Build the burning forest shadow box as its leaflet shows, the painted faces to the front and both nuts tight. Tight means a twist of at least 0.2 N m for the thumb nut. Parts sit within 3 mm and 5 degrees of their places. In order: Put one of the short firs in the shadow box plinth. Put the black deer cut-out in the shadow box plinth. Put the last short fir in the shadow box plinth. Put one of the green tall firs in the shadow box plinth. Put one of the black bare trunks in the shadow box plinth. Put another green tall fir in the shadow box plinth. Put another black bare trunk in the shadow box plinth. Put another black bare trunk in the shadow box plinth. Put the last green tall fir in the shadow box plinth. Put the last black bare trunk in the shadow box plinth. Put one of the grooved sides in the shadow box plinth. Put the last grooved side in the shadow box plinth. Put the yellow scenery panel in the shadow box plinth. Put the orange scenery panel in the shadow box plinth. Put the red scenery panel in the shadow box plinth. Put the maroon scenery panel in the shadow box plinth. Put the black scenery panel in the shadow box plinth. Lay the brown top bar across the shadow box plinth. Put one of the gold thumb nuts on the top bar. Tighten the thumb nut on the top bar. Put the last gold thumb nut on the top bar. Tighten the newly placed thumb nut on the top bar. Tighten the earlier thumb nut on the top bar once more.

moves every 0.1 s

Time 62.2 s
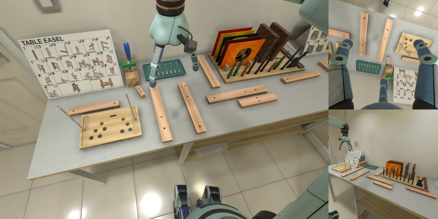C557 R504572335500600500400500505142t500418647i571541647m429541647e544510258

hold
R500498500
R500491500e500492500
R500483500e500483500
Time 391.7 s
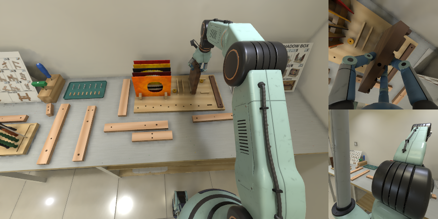C557 R551640412499598519600500504014t500474646i501507645m492508641e552556316

R499489500500501500500
R500489499
R501489499
R500489499
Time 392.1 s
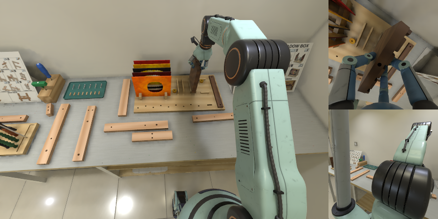C557 R551636412499598519600500503014t500474646i501507644m491507641e552554316

R499489499
R499491499i472478470
R499492500
R500494500
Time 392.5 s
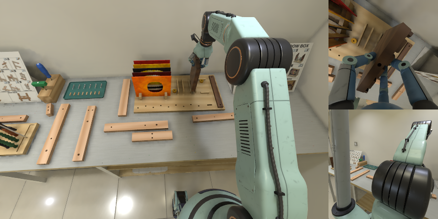C557 R550633412500598519600500503014t500474646i501507644m491507642e552553315

R501495500
R501497499
hold
hold
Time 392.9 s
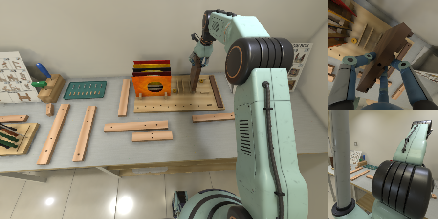C557 R550632412500598519600500503014t500474646i500507644m491507642e552553315

hold
hold
hold
R500500500
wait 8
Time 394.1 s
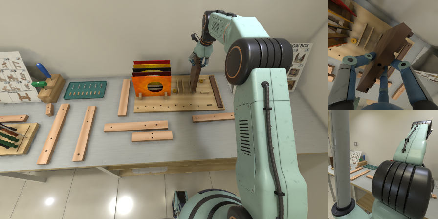C557 R550633412500598519600500503014t500474646i500507644m491507642e552553315

R500495497
R501491495500499500500
R501485494500498500500
R501482492500497500500
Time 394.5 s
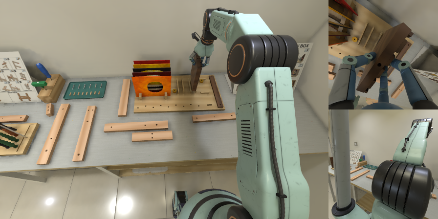C557 R551629410499598519600500504014t500474646i500507644m491507642e552550313

R501480489500495500500
R501479486500493501500
R499482485500489501500
R497485484500485500500
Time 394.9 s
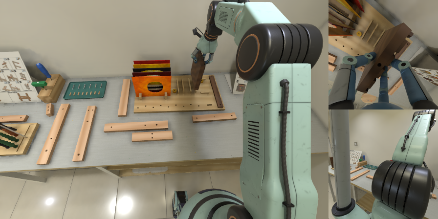C557 R551622406497598519599500513014t500474646i500507644m491507642e553542308

R496487484500483500500
R496488484500483500500
R497489485500483500500
R497489485499483500500
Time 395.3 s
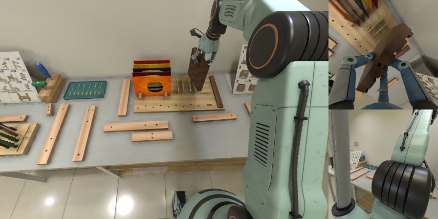C557 R549617398492598518592500540014t500474646i500507644m491507642e553535302

R496489485499483500500
R496489486500483501500
R496489486500483501500
R496489486499483500500
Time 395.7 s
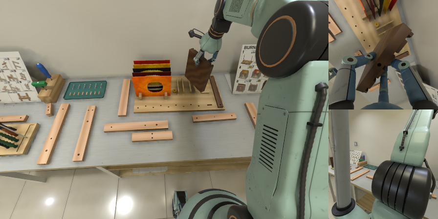C557 R547613392488598516578500563014t500474646i500507644m491507642e554530298

R496488486499483500500
R496489485500483500500
R497489485500483500500
R497489485500483500500
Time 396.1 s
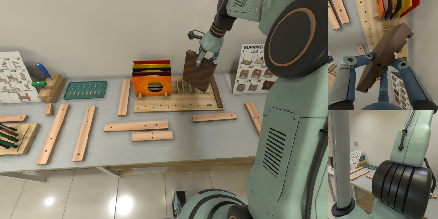C557 R545609387485598512562500578014t500474646i500507644m491507642e554527293

R496490486500483500500
R494491486499483500500
R493491487499483500500
R493491487500483501500
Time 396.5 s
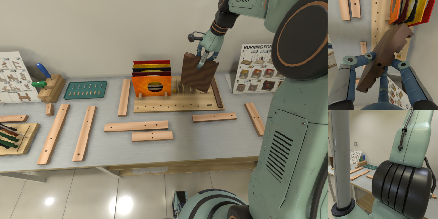C557 R542605380482598507537500593014t500474646i500507644m491507642e553524290

R493492487500483501500
R494492487499483500500
R494491487499483500500
R493491486500483500500
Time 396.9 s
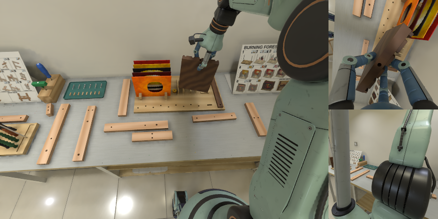C557 R539601374480598502512500599014t500474646i500507644m491507642e553522287

R493491485500483500500
R494490485500483500500
R494491485499483500500
R493491486499483500500
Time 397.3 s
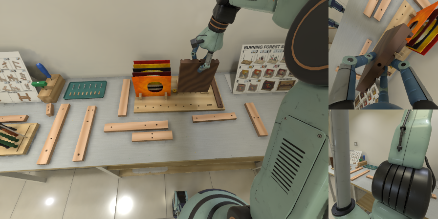C557 R537598368481598498489499599014t500474646i500507644m491507642e552519284

R493491487500483500500
R494492487500483500500
R494493485499483500500
R493493485499483500500
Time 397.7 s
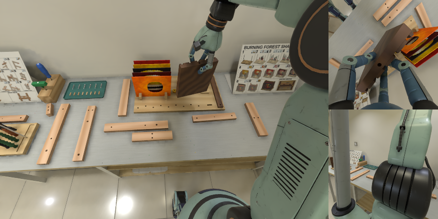C557 R533595361482598493461500592014t500474646i500507644m491507642e550517281

R492493485500483500500
R493493486500483500500
R493493486500483500500
R492493487499483500500
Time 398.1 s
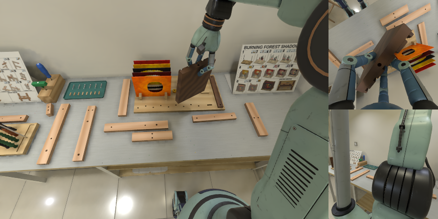C557 R530592355485598489438500579014t500474646i500507644m491507642e549515277

R491494486499483500500
R491494486500483500500
R491494485500483500500
R491494485500483500500
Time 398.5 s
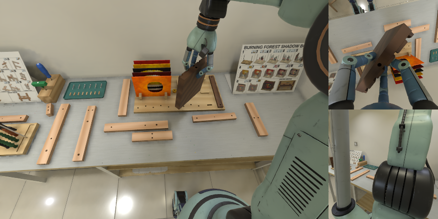C557 R527590350488598485422500563014t500474646i500507644m491507642e548514274

R491494486500483500500
R491494486500483500500
R490495486499483500500
R489494485499483500500
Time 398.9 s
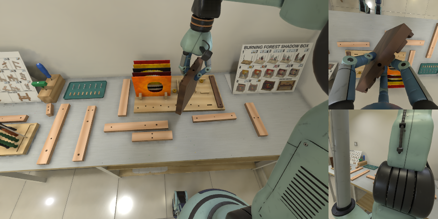C557 R523589343492598483409500541014t500474646i500507644m491507642e546512270

R488494485500483500500
R489494485500483499500
R490494486500483500500
R490494487500483500500
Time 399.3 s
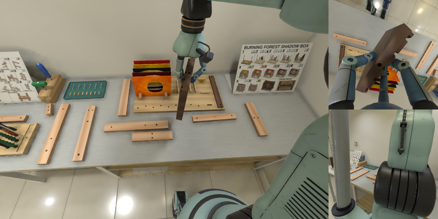C557 R518586337497598481401500516014t500474646i500507644m491507642e545511266

R492495488500485500500
R493496489500487500500
R494496491500489500500
R494496492500492500500
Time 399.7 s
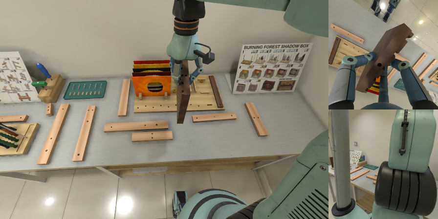C557 R514585331502598481400500492014t500474646i500507644m491507642e545510263

R496497495500494500500
R497498496500496500500
R498498498500498500500
hold
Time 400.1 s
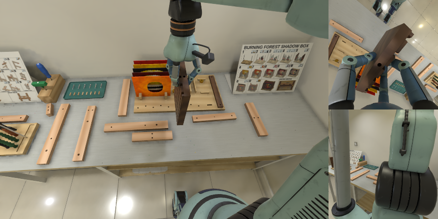C557 R513584330503598482401500486014t500474646i500507644m491507642e545509262

hold
hold
hold
hold
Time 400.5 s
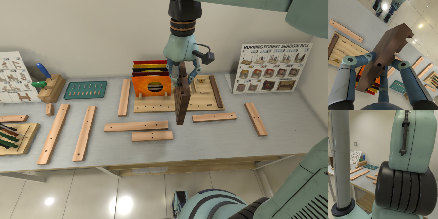C557 R513584330503598482401500486014t500474646i500507644m491507642e545509262

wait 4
B500501500
B500503500
B499505500
B499507500
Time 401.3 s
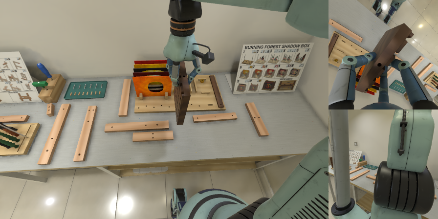C557 R513584330503598482401500486014t500474646i500507644m491507642e545509262

B499509500
B499511500
B499512500
B499514500
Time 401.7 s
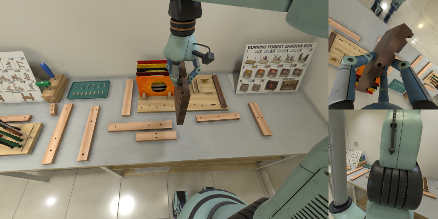C557 R513584330503598482401500486014t500474646i500507644m491507642e545509262

B499516500
B499517500
B498518500
B498520500
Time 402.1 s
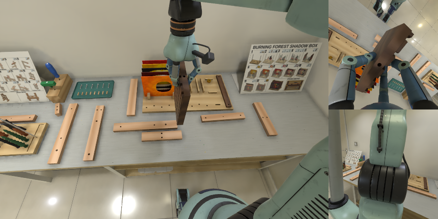C557 R513584330503598482401500486014t500474646i500507644m491507642e546509262

B498522500
B498524500
B498524500
B498526500
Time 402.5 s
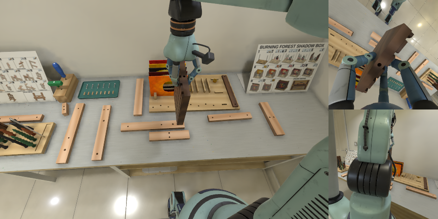C557 R513584330503598482401500486014t500474646i500507644m491507642e545509262

B498527500
B497529500
B497531500
B497532500
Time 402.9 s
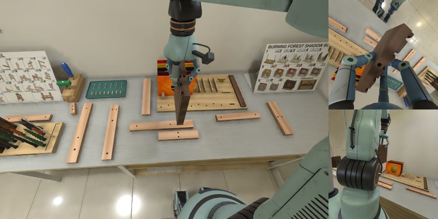C557 R513584330503598482401500486014t500474646i500507644m491507642e546509262

B497532500
R501499500 B497533500
B497534500
B497536500
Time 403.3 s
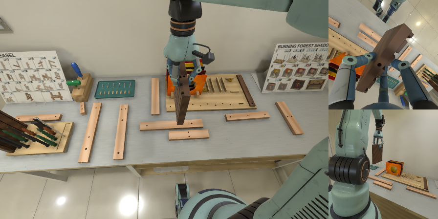C557 R513584330503598482401500486014t500474646i500507644m491507642e544509262

B497537500
B497537500
B497537500
B497538500
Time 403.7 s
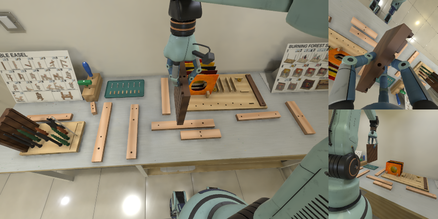C557 R513584330503598482401500486014t500474646i500507644m491507642e545509262

B497540500
B496540500
B496541500
B496540500
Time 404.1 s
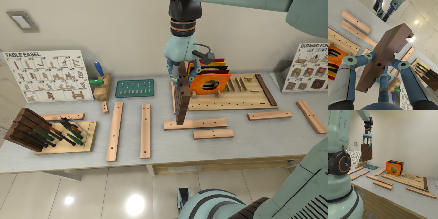C557 R513584330503598482401500486014t500474646i500507644m491507642e545509262

B497541500
B497541500
B496540500
B496541500
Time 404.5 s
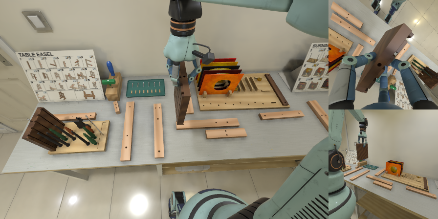C557 R513584330503598482401500486014t500474646i500507644m491507642e547509262

B496541500
B497541500
B497541500
B497540500
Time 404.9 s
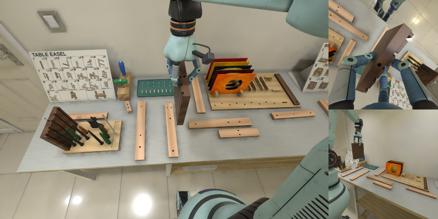C557 R513584330503598482401500486014t500474646i500507644m491507642e545509262

B496540500
B496540500
B496539500
B497538500
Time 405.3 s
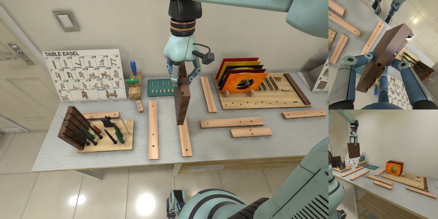C557 R513584330503598482401500486014t500474646i500507644m491507642e547509262

B497538500
B497538500
B497537500
B497536500
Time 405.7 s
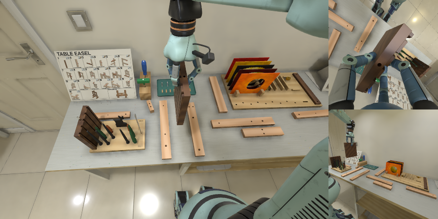C557 R513584330503598482401500486014t500474646i500507644m491507642e545509262

B497535500
B497533500
B497532500
B497531500
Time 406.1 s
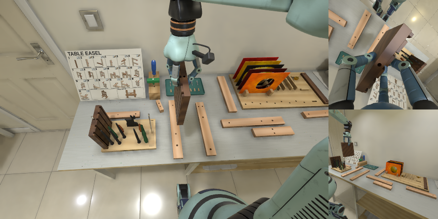C557 R513584330503598482401500486014t500474646i500507644m491507642e545509262

B497530500
B497529500
B498528500
B498527500
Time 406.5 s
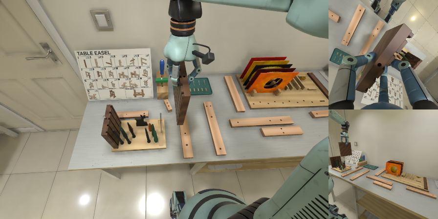C557 R513584330503598482401500486014t500474646i500507644m491507642e546509262

B498525500
B498523500
B498521500
R501499500 B498520500
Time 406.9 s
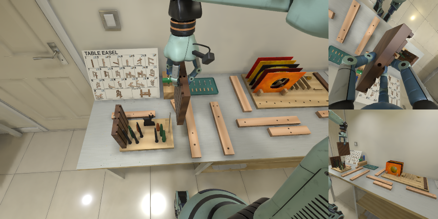C557 R513584330503598482401500486014t500474646i500507644m491507642e546509262

B498519500
B498518500
B499516500
B499514500
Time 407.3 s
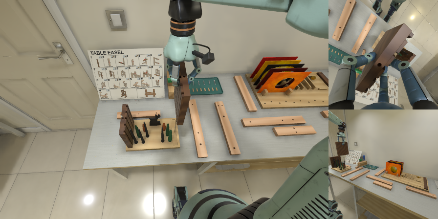C557 R513584330503598482401500486014t500474646i500507644m491507642e545509262

B499512500
B499510500
B499508500
B499507500
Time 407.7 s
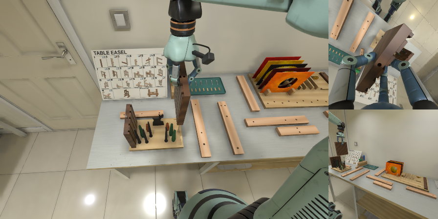C557 R513584330503598482401500486014t500474646i500507644m491507642e545509262

B500505500
B500503500
hold
hold
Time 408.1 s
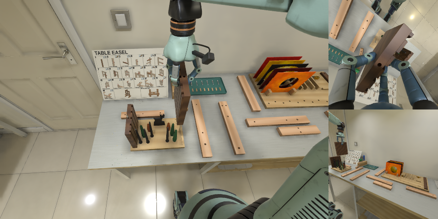C557 R513584330503598482401500486014t500474646i500507644m491507642e545509262

hold
hold
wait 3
R501500500
R502501500
